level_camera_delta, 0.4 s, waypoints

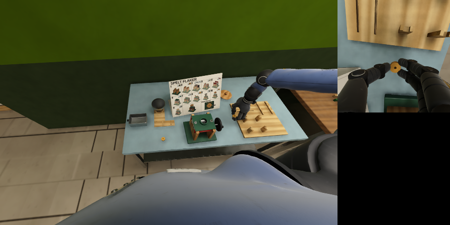R 501 817 502, 0 100 0, 14 0 -99, 17, tips 0 -19 176, 15 20 178, -15 21 178. Base. Camera 889, 0 84 54, 100 1 0

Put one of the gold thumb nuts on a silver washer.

R431386469499500500485t500508497i500493498m500493498 B500500500
